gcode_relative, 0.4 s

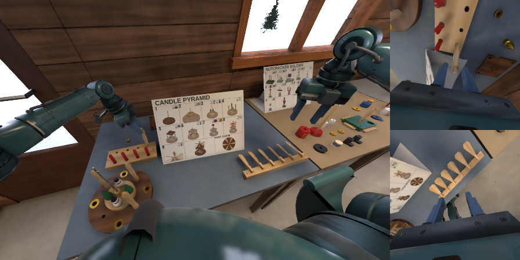R 328 -472 280, -1 0 -100, -57 -82 1, 50. L 598 88 146, 0 -34 -94, 100 0 0, 34. Base. Head -17 43. Camera 108 -24 548, 69 -21 -69, -29 -96 0

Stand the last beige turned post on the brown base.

T2 G91 G1 X0.6 Y-7.3 Z-20.6
